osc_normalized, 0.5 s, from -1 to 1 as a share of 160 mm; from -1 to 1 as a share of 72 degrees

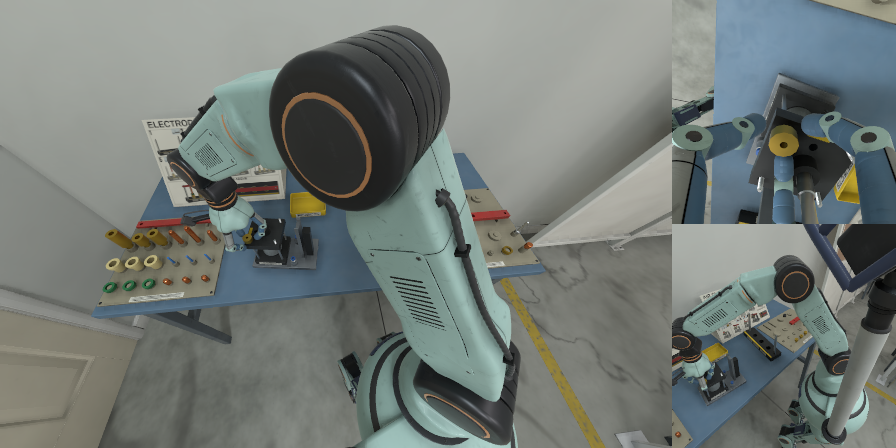R 428 269 1010, 0 0 -100, 82 -58 0, 36, tips 0 -26 147, 22 13 147, -22 13 147. Base. Head -24 54. Camera 39 180 1520, 53 -24 -81, -41 -91 0

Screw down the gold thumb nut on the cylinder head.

[0.000, 0.000, -0.003, 0.000, 0.000, 0.000, 0.66, 0.000, 0.039, 0.000, -0.029, -0.022, 0.000, 0.022, -0.010, -0.001, 0.000, 0.000, 0.000, 0.000, 0.000]
